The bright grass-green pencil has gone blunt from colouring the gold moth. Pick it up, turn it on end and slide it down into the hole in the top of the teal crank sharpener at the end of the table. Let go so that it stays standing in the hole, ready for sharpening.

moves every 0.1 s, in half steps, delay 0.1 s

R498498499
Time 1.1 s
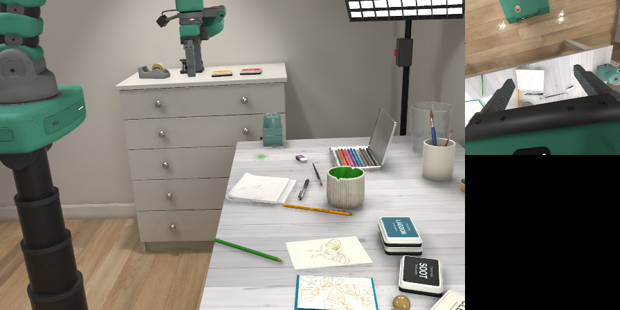C518 R476549583500600500508500600110e437437575

R500498483499502497500
R504504456498506493496
R508512426497512490500
R512520404494516487491
R514528394494516487500
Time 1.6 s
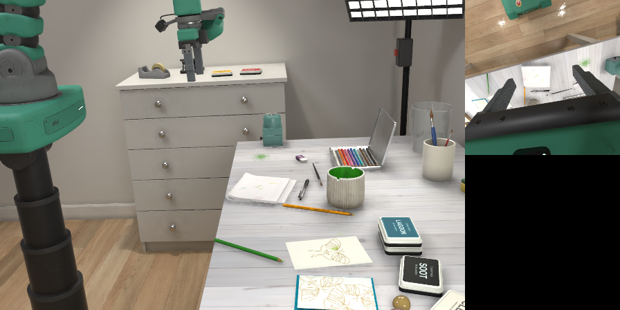C518 R478552569506600498516501599097e437438568

R514534390495516485488
R513538392494516487500
R512538393492514486487
R511540395492514486500
R513544396493514485487
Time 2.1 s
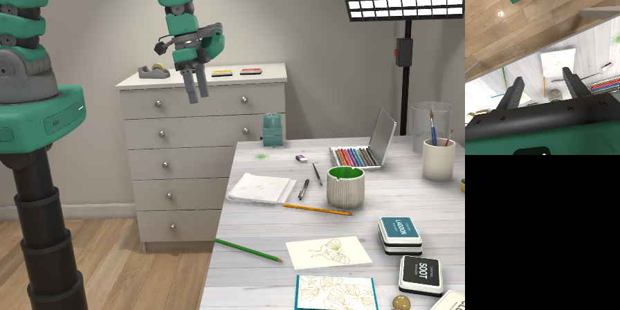C518 R481562542516598492529503596072e440445552

R513548396494514487500
R513552398494514487488
R513552402494514487500
R509556407494512487490
R511558408492512486500
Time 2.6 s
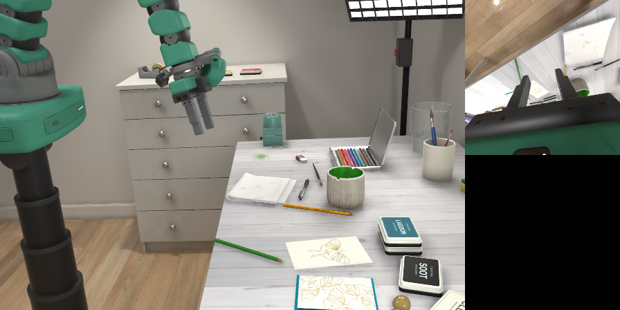C518 R485576516525596486541502591037e446458534

R510562410492514486496
R513566413494514487500
R515568414494514487500
R515574416494514487500
R517578421492514486500
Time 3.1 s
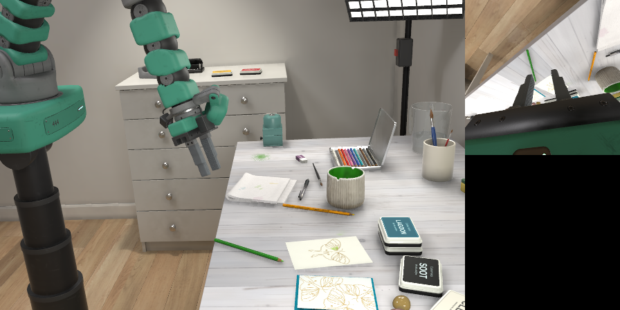C518 R489594493532592479552501585033e452476518

R514578435494512487500
R516570452494510487500
R512558468495508490500
R508544484496506494500
R504528495498504495500
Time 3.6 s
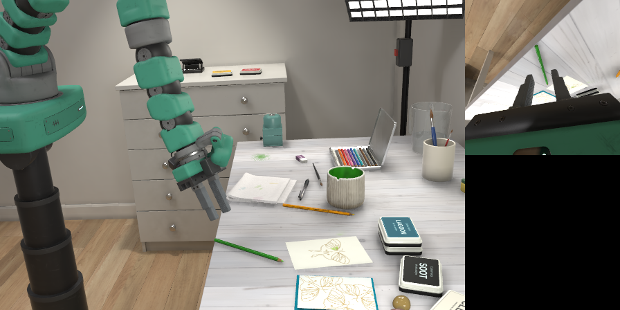C518 R492612481537589473559500581033e457495511

R502510501497502497500
hold
hold
hold
hold
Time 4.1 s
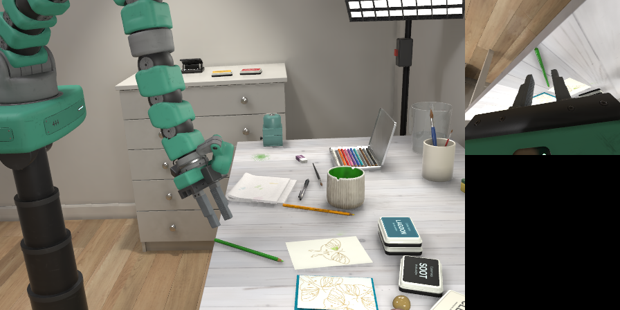C518 R492614481538588471560500580033e458497512

R498494499
hold
hold
R499496502
hold
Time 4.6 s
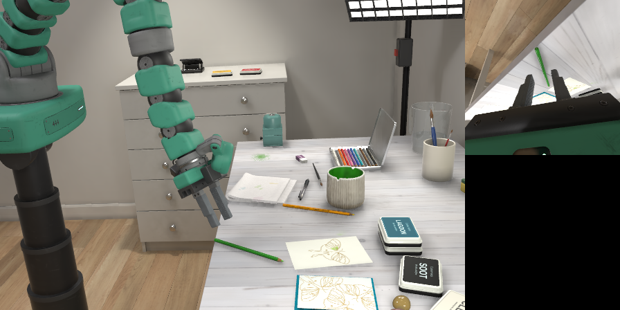C518 R492613481538588471560500580033e458497512

hold
R504512495
R513534488
R519548484
R519546484
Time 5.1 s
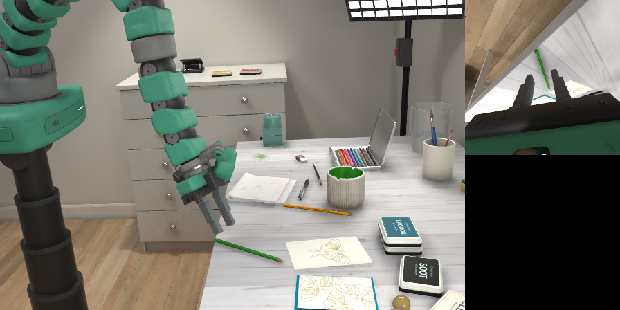C518 R495620479538588472560500580033e460503511

R514532486
R509518493
R505508498
hold
hold
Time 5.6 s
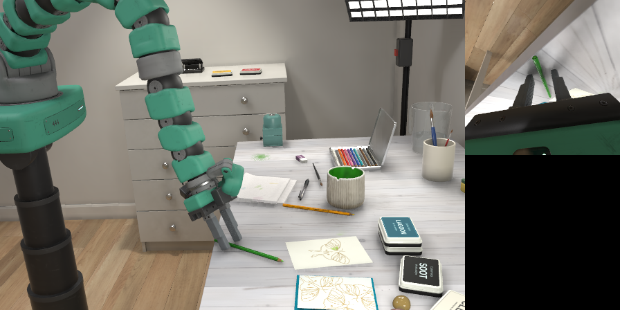C518 R497625477538588472560500580033e461509509

R501498498500500500467
hold
hold
hold
R500498500
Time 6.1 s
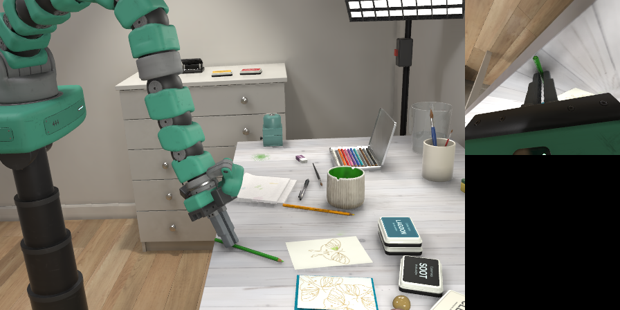C518 R497625477538588472560500580007e461509508

R500490500
R502480501
R503460503
R502442507
R502434511
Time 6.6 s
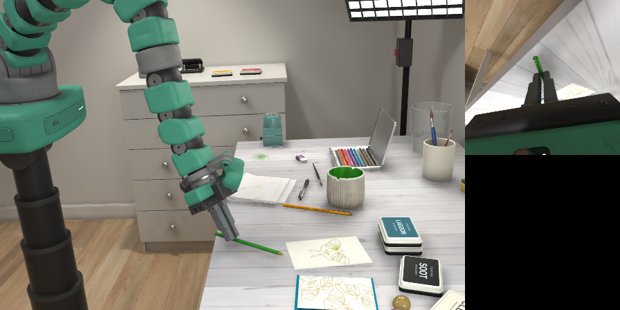C518 R497619478538588471560500580007e460503510

R503440516
R501460513
R500480506
hold
hold
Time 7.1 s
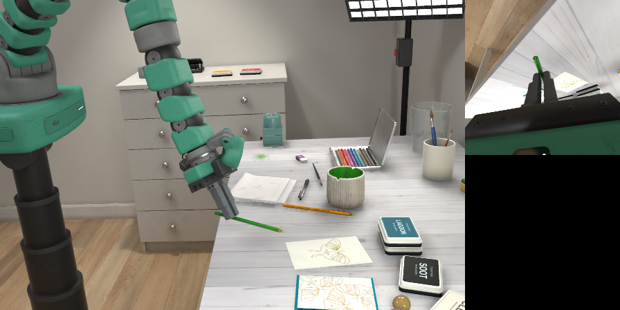C518 R498610480538588472560500580007e459495513

R499492504
R505474521505502498500
R512454543510504495500
R517440568517506496500
R518436588521506495500
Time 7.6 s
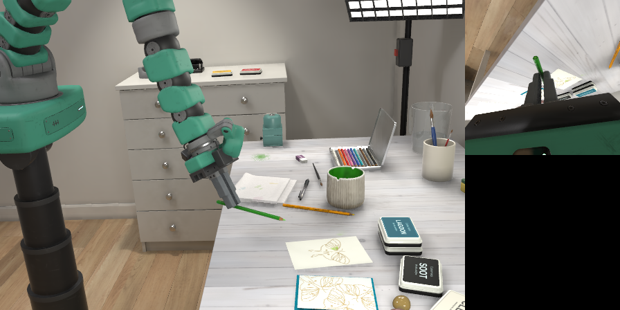C518 R500603488540588476562494578007e458487516

R518434599524506494500
R520436601526506495500
R521442604527504495500
R526444606527502495500
R526450606529502496500
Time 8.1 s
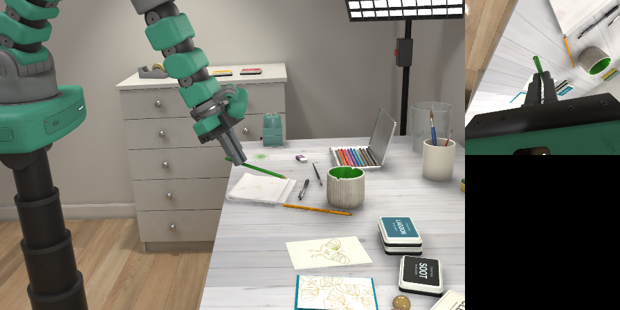C518 R505588514543590492565475572007e453473523

R528454609529502498500
R525456610530502500500
R522458613530500500500
R522460611529500502500
R522462613529498507500
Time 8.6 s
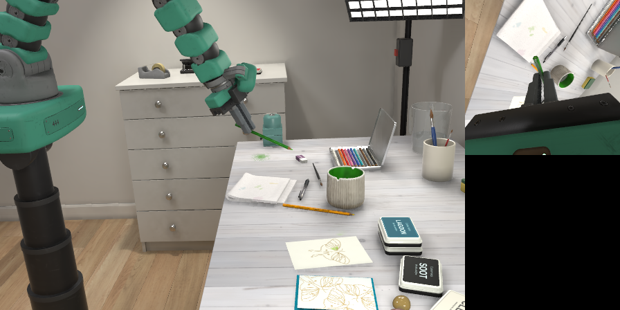C518 R512577542543589513566459562007e452467529

R523462615531498509500
R524464618530498511500
R522466617529500513500
R520468617530500516500
R518470616531500520500
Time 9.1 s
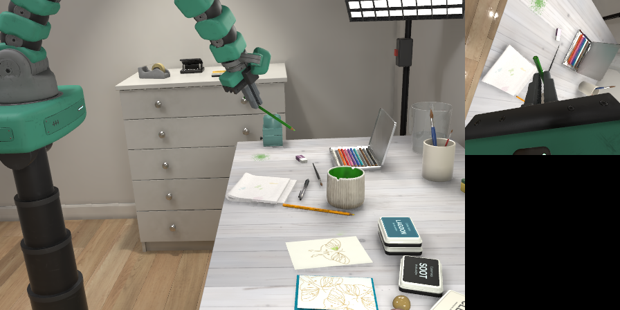C518 R518569572533588535571452551007e458465540

R519472614530498522500e535518543
R519474614529498524500
R515472613529500526500
R516474611527502529500
R514478610527502529500
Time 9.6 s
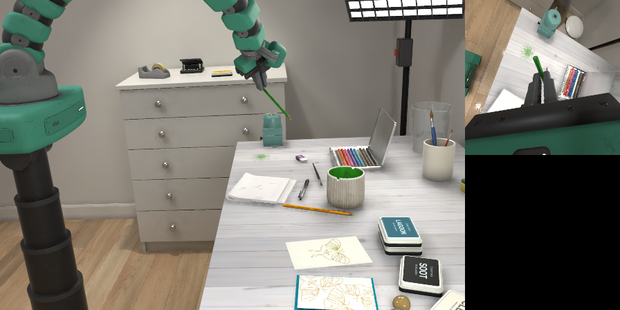C518 R523563600513582556582459540007e469470555

R516480606527502529500
R515486602525504531500
R515486597525504531500
R512490599524504533500
R511490596524506533500e532578563
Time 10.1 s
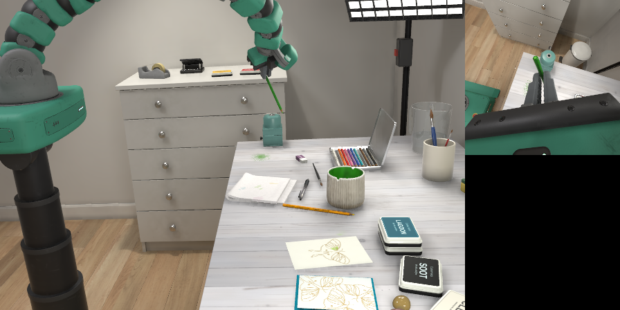C518 R528559626494569572592476531007e480483571

R514496595524506533500e532586557
R515502591522508532500e534592551
R517506585523508530500
R515510578519508524500
R512516564513506518500
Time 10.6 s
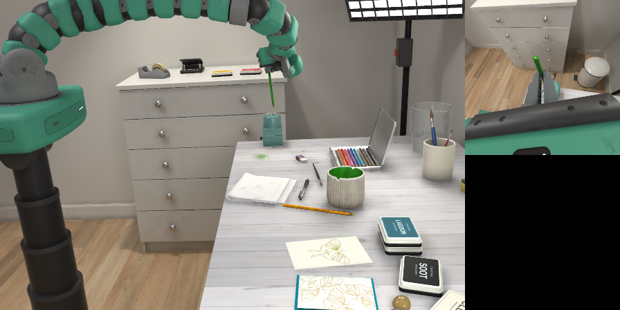C518 R532560648481551584597497524007e489505583

R511518549507504509500
R506518534
R503508516
R500502506
hold
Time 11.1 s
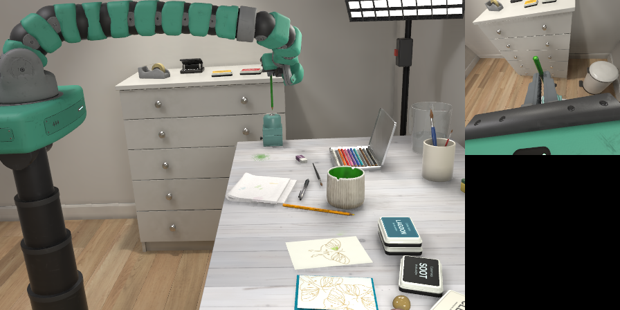C518 R534564656481548586598500522007e491514587

hold
R497498501
R496500499
R496504499
R494506498
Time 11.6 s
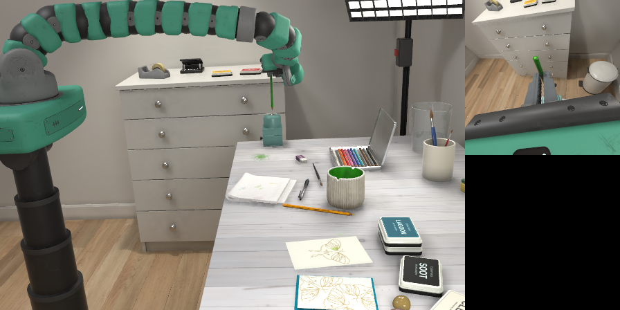C518 R534565656481548586598500522007e490514587

R496508499
R496508499
R498510499
R497508501
R497506501
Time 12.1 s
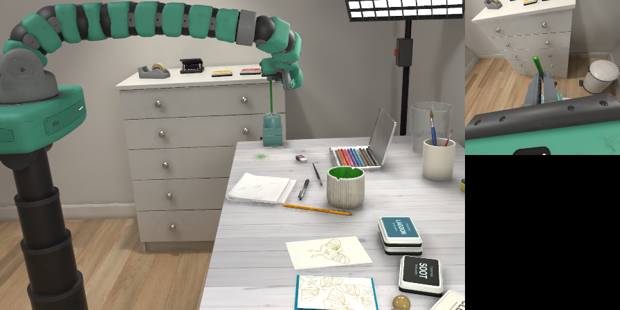C518 R533568655481548586598500522007e491516587

R497506501
R500508500
R500508500
R500508500
R500506500
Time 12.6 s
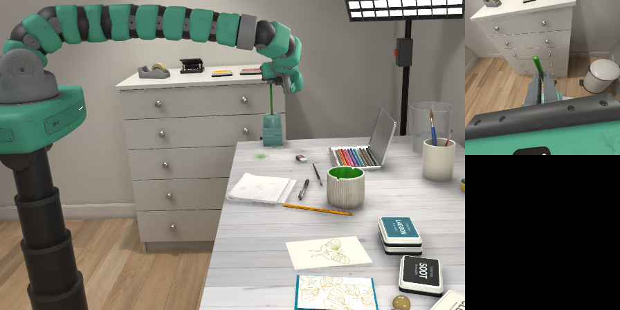C518 R533571656481548586598500522007e491518587

R500508500
R500512500
R500514500
R498510499
R496510499
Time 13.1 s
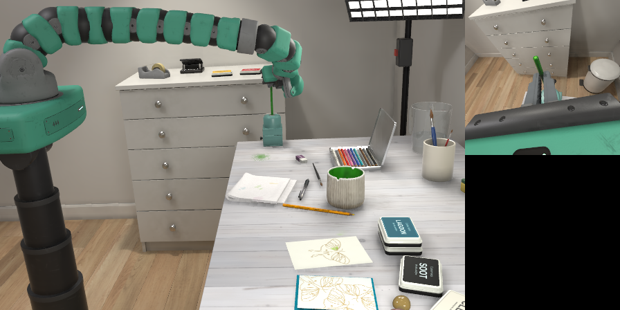C518 R534574656481548586598500522007e491521587

R496510500
R496508499
R498508499
R500508500
R500506500
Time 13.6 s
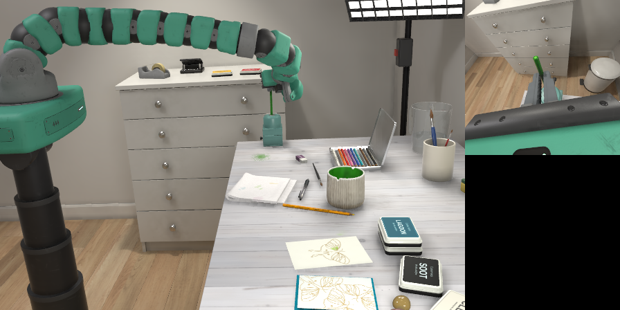C518 R533578656481548586598500522007e491524587

hold
hold
R497498501
hold
R497498501500500500533
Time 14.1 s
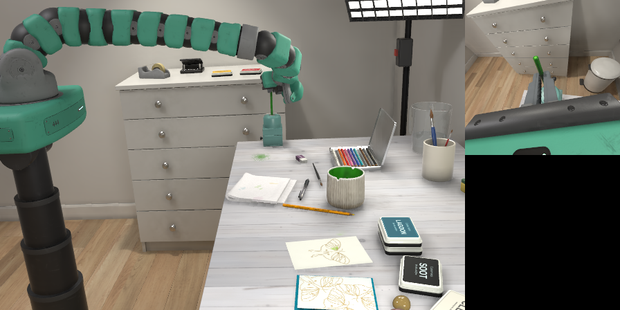C518 R533578655481548586598500522007e491524587

hold
hold
hold
R502490490500500500515
R505480474
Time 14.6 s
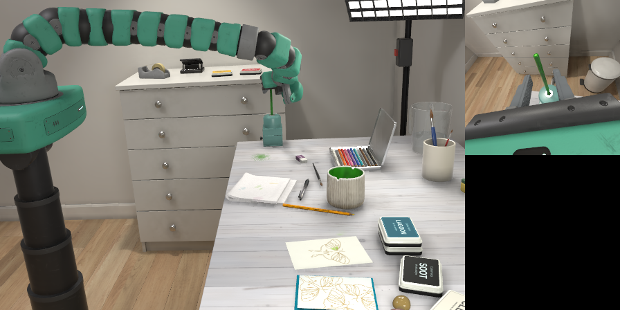C518 R533578655481548586598500522055e491524586

R509468452500500500506
R510458433
R515452420
R518452419
R513458432
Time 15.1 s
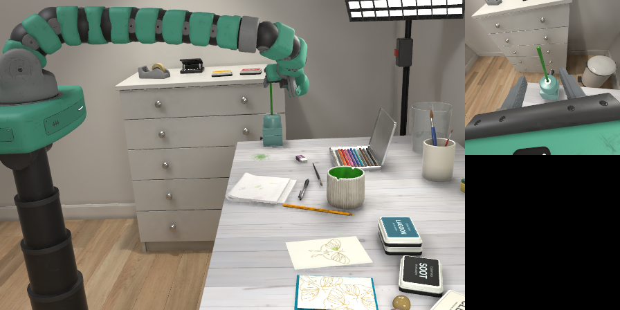C518 R537569638481548586598500521061e492519574

R507468452
R504480474
R500492489
Re510474478
hold
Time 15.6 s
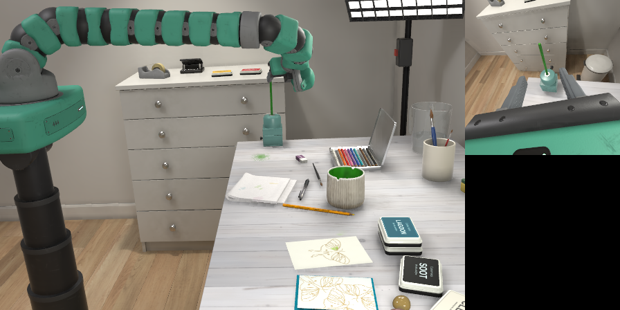C518 R538565632481548586598500522061e494517568

hold
hold
hold
hold
hold
R497494501
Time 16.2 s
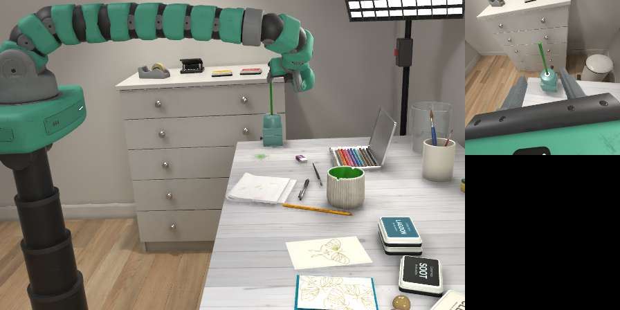C518 R538565631481548586598500522061e494515566

hold
hold
hold
hold
hold
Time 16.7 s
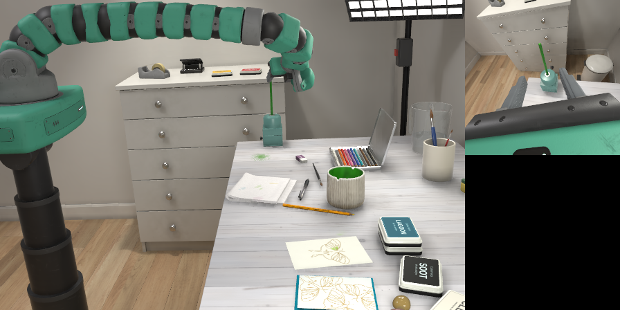C518 R538564631481548586598500522061e494514567

hold
hold
hold
hold
hold
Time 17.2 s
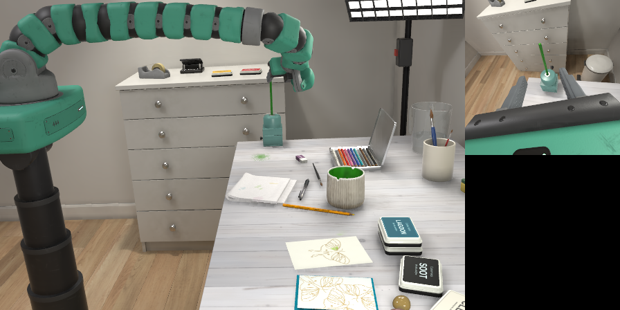C518 R538564631481548586598500522061e494514567

done
